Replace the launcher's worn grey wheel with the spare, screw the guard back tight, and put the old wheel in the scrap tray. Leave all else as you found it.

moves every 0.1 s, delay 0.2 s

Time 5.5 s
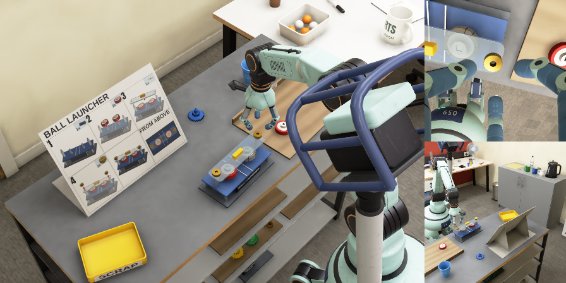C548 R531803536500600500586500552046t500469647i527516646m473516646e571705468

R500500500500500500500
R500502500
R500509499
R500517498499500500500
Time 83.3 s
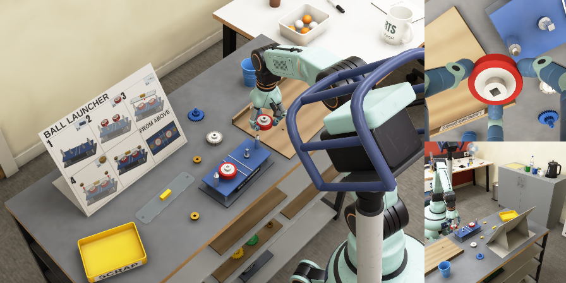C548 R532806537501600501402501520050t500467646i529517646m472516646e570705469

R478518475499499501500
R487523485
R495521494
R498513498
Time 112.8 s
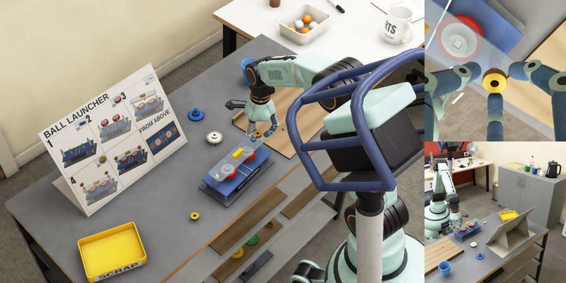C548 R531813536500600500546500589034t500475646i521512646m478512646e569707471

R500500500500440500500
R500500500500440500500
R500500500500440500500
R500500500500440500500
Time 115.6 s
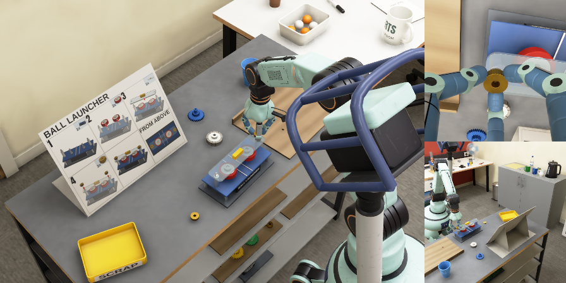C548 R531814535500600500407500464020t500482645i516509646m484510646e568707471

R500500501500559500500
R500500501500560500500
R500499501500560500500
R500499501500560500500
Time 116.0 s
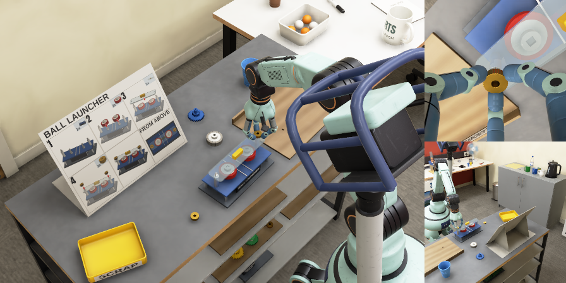C548 R531814535500600500420500559020t500482646i516509646m485509646e568707471

R500500501500559500500
R501500501500560500500t500514493i480492489m516489490
R501500500500559500500
R500500500500559500500
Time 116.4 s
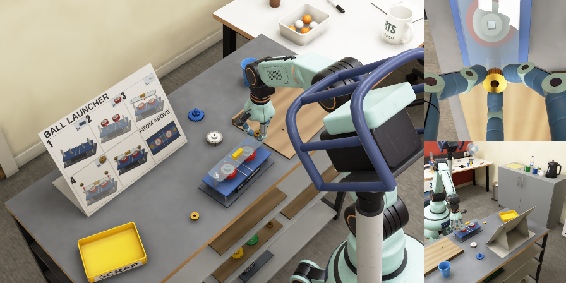C548 R531814535500600500497500600020t500481646i516508646m484509646e568707472

R500500500500559500500
R501500501500559500500
R501499500500559499500
R500499500500560499500
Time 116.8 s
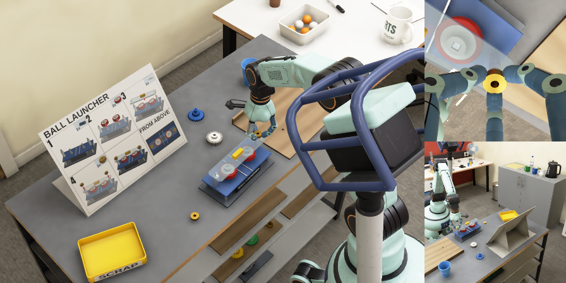C548 R531814536499600501575500566020t500482646i515509646m484508646e569707471

R500500500500560500500
R500500500500559500500
R500499500500559500500i482490490m518491490
R500500500500555500500t500510495i486492493m514493493
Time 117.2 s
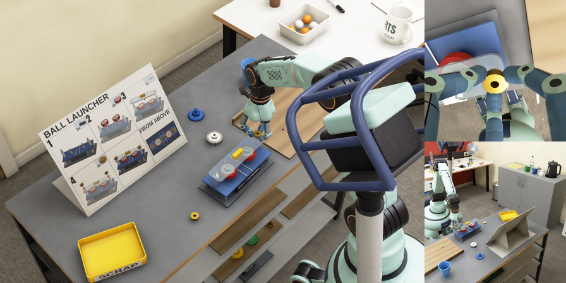C548 R531814536500600500600500493020t500482646i515509646m483508646e568707472

R500500500500535500500t500503499i495497498m505497498
R500499500500513500500t500499500i500501500m499500500
Rt500497500i502502500m497501500
R500500500t500496500i503502500m496501500
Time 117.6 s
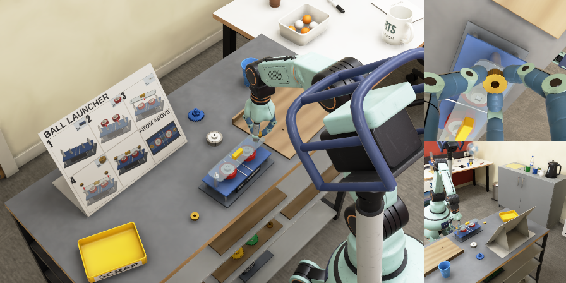C548 R531814536500600500568501427022t500481646i516509646m483509646e569707471

hold
Ri503502500
R500500500500496500500t500498500i503501500m499501500
R500500500500476500500m499502500
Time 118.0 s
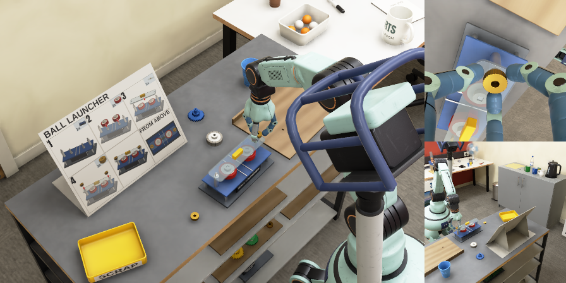C548 R531814536500600501568501427030t500477646i519511646m479511646e569707471

R500500500500453500500
R500500500500443500500
R500500500500440500500t500499501
R500500500500441500500i501500500
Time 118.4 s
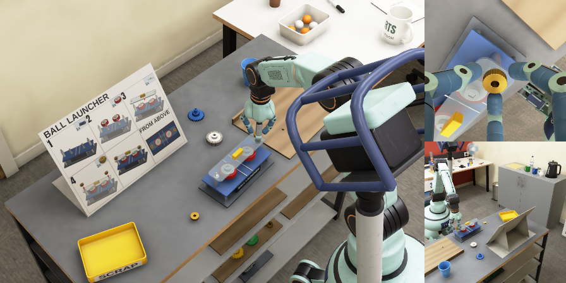C548 R531814536500600500589500455033t500475646i521512647m478512646e569707471

R500500500500440500500
R500500500500441501500
R500500500500440501500
R500500500500440500500
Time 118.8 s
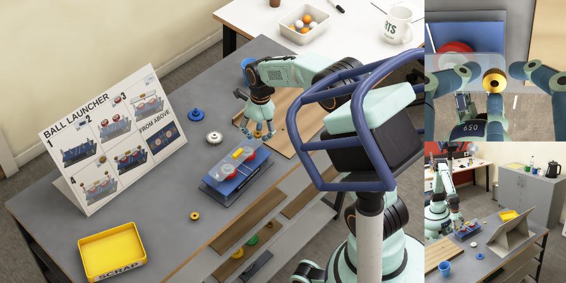C548 R531814536500600500591500541035t500474647i522512647m478513646e568707472

R500500500500440500500
R500500500500440500500
R500500500500441500500
R500500500500440500500
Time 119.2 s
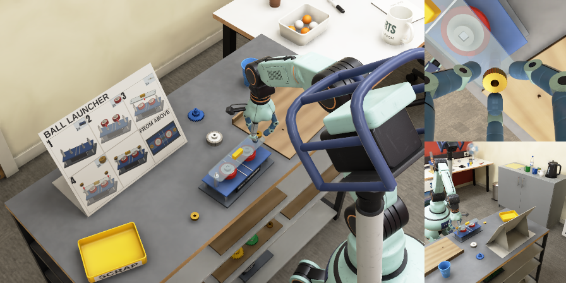C548 R531814536500600500524500597035t500474647i522512647m478513646e568707471

R500500500500440500500
R500500500500441500500
R500500500500441500500
R500500500500441500500
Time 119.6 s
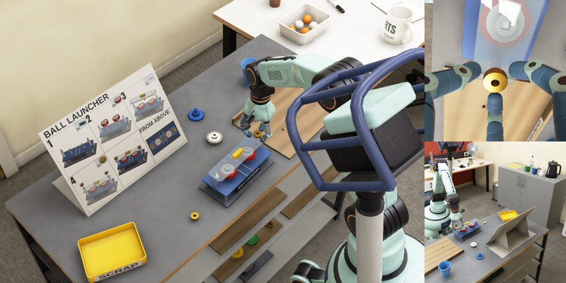C548 R531814536500600501440500580035t500474647i522512647m478513646e568707471

R500500500500440500500
R500500500500440500500
R500500500500440500500
R500500500500441500500
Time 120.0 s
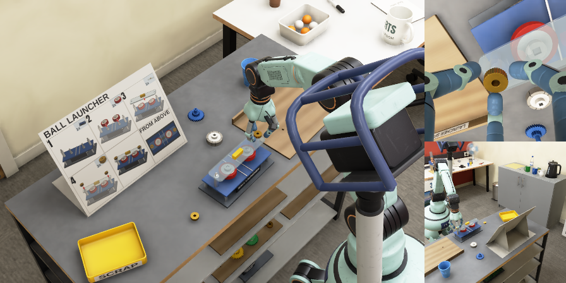C548 R531814536500600501400500503035t500474647i522512647m478513646e568707471

R500500500500441500500
R500500500500441500500
R500500500500441500500t500506500i496498500m504498500
R500500500500441500500
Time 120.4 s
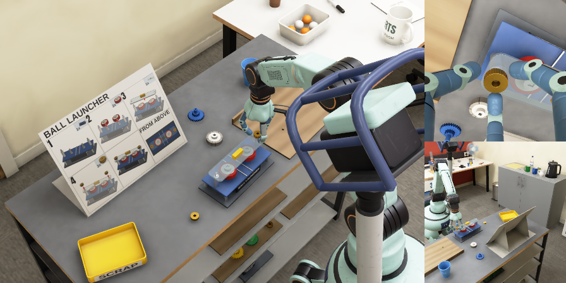C548 R531814536500600500444500417035t500474647i522512647m478513646e568707471

R500500500500445501500t500506500i496498500
R500500500500466501500t500504500i495498500m504498500
Rt500501500i496498500m504498500
Rt500504498i497498498m503498498
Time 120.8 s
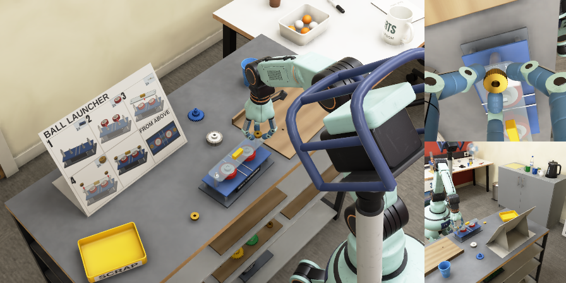C548 R531814536500600500516500401026t500480647i519510647m481511646e568707472

R500500500500505500500t500510495i490494494m510494494
R500500500500525500500t500516492i483490489m517490490
R500500500500547499500t500517492i481489489m519489489
R500500500500558499500
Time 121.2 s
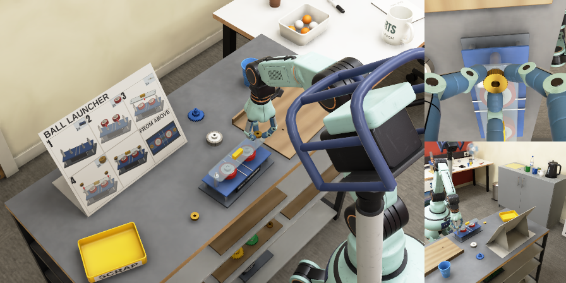C548 R531814536500600500524500403022t500482647i516509646m483510646e569707472

R500500500500559500500
R500499500500561500500
R500499500500560500500m517488490
R500500500500559500500
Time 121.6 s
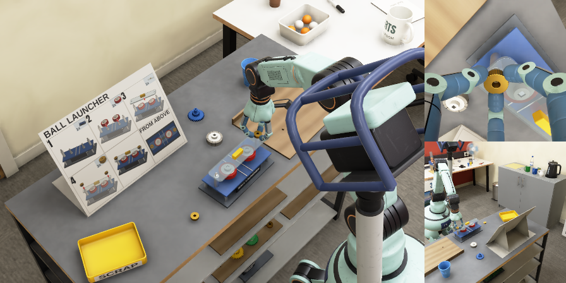C548 R531814536500600501439500421020t500483646i516509646m484510645e568707472

R500500500500560500500
R499500500500559500500
R499499501499559500500
R500499501499559500500
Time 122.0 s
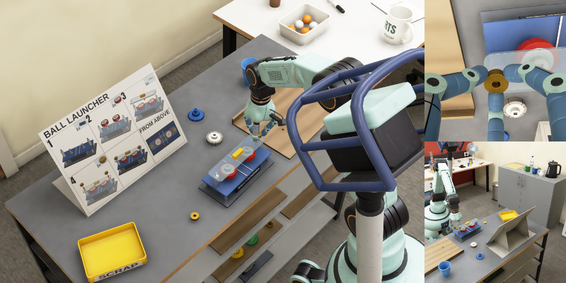C548 R531814535500600501401500487020t500483646i516509646m484510645e569707471

R500500501500560500500
R500500501500560500500
R500500501500559500500i480491489m516488490
R500500501500559500500
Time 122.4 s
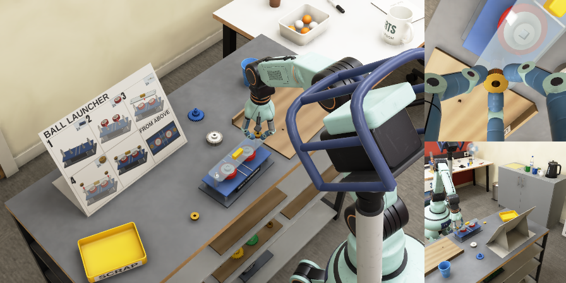C548 R531814535500600500428500569020t500483646i517508646m484510645e568707472

R500500501500560500500
R500500501500561499500
R500500501500560499500
R501500501500560500500
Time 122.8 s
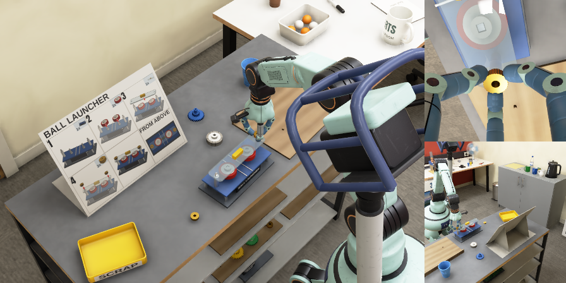C548 R531814535500600500507500600020t500482646i516509646m484509645e568707472

R501500501500559500500
R501500501500559500500
R501500501500559499500
R501500500500559499500
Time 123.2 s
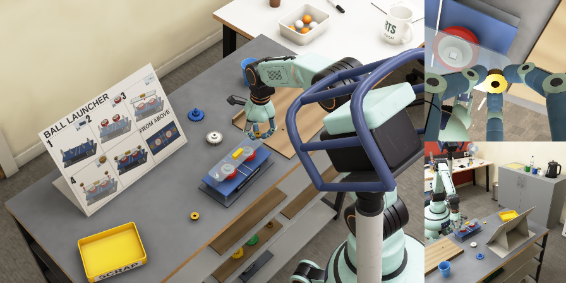C548 R530814535500600500588500547020t500482646i516509646m484509645e568707472

R501500500500560499500
R501500500500560500500
R501500500500555500500t500512494i486492493m513492493
R500500500500535499500t500504498i495497498m505497498
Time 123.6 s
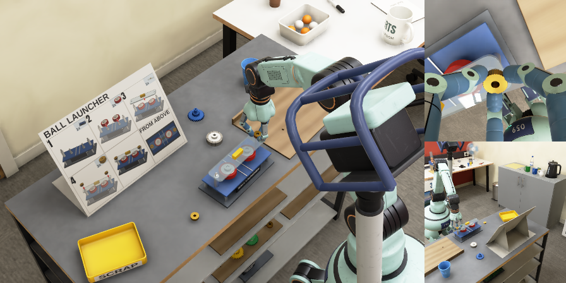C548 R531814536500600500592500461020t500482646i515509646m483509645e568707472

R500500500500513499500t500499500i501500500m499500500
Rt500497500i503502500m498501500
Rt500495500i504503500m496502500
R500500500500500500500t500494500i505503500m495503500
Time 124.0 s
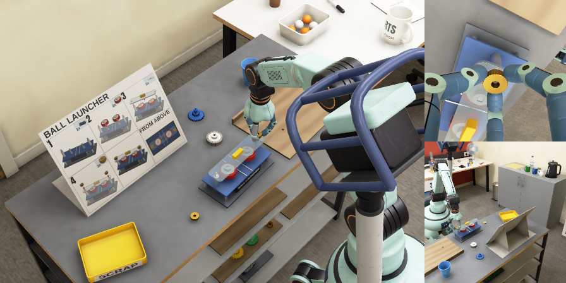C548 R531814536500600500567500426023t500481647i517509646m482510646e568707472

Ri503502500
R500500500500496500500t500498500m499501501
R500500500500477500500
R500500500500456500500
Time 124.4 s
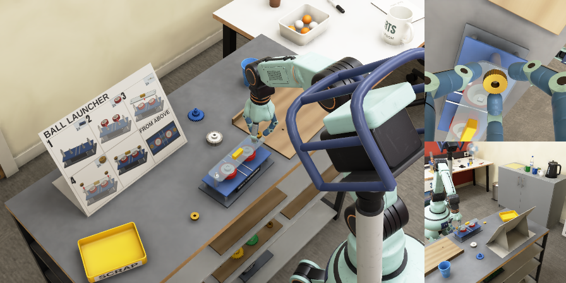C548 R531814536500600500568500426035t500475647i521512646m477513646e568707472

R500500500500447501500
R500500500500445501500i501500501
R500500500500445500500
R500500500500444500500
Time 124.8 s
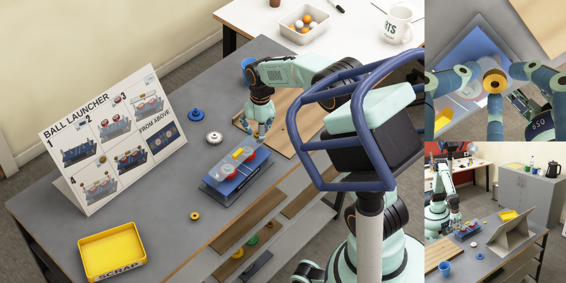C548 R531814536500600500596500471034t500475647i521512646m478512647e568707472

R500500500500444500500
R500500500500445500500
R500500500500444500500
R500500500500444501500
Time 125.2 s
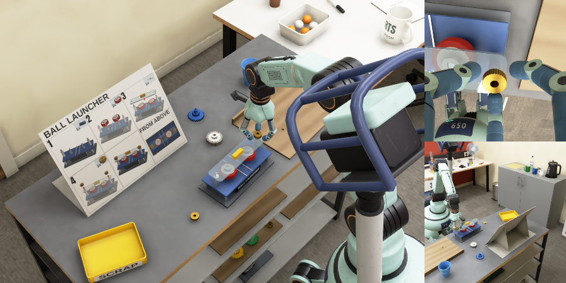C548 R531814536500600500586500551035t500475647i522513647m478512647e568707472

R500500500500445501500
R500500500500445500500
R500500500500445500500
R500500500500445500500
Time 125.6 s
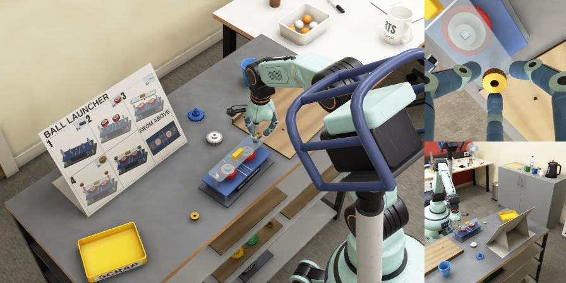C548 R531814536500600501509500600035t500475647i522513647m478512647e568707472

R500500500500445500500
R500500500500445500500
R500500500500445500500
R500500500500445500500t500505500i495497500m505497500
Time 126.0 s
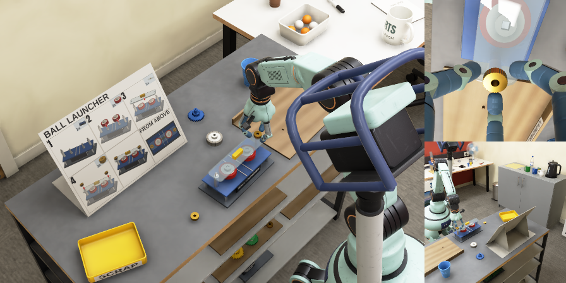C548 R531814536500600500432500574035t500475647i522513647m478512647e568707472

R500500500500445500500
R500500500500448500500t500505500i494497500m505497500
R500500500500467500500t500501500i498499499m502499499
Rt500505498i493496496m507496497
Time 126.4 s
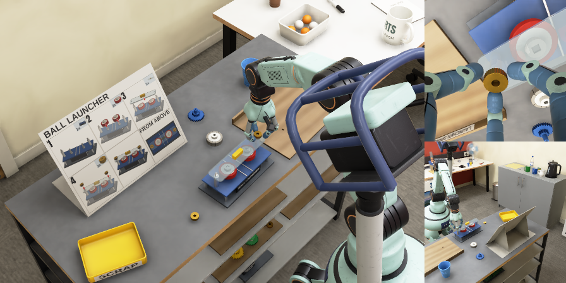C548 R531814536500600500400500501026t500479647i519511647m482510647e568707472

Rt500510495i486492492m514493492
R500500500500504500500t500511495i485491492m514492492
R500499500500522500500t500509496i486492493m513493493
R500499500500540500500
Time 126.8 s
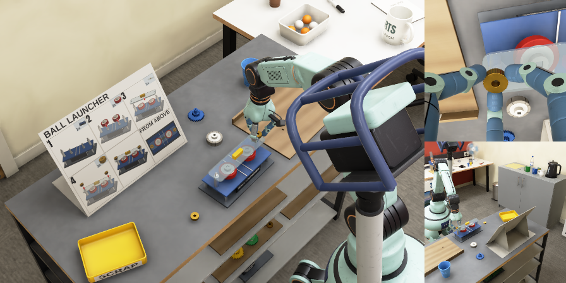C548 R531814536500600500402500482022t500481646i517510646m484509646e568707472

R500499500500549500500t500510496i485492493m513492493
R500499500500550500500t500512495i483491491m515491492
R500499500500550500500t500513493i481490489m517490490
R500499500500550500500t500514493i480490489m518490490
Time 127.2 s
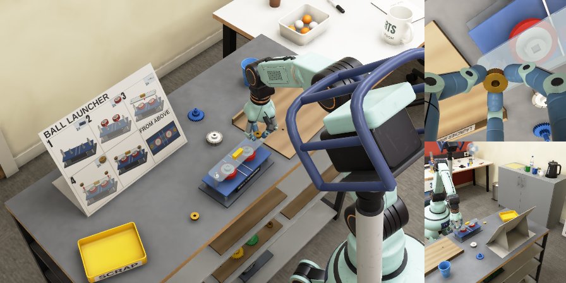C548 R531814536500600500409500541021t500481646i517509646m484509646e568707472

R500499500500551500500
R500499500500550500500
R500499501500550500500
R500499501500550500500
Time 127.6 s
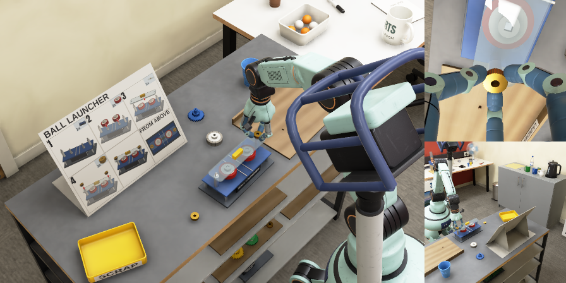C548 R531814535500600500452500588021t500482646i516509646m484508646e568707472

R500499500500550500500
R500499500500547500500
R500499501500529500500
R500499501500511500500
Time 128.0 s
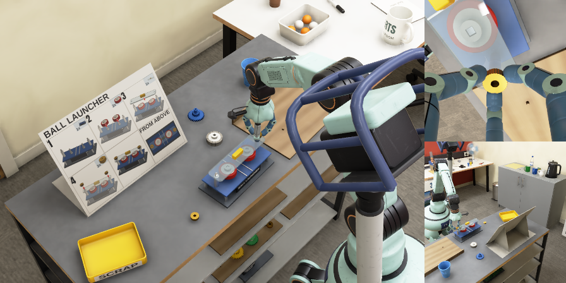C548 R531814535500600500533500594020t500482646i516509646m484508646e568707472

R500499500500502500500
hold
R500499501500501500500t500511495i486492492m515493492
R500499501500507500500t500509496i488493493m513494493
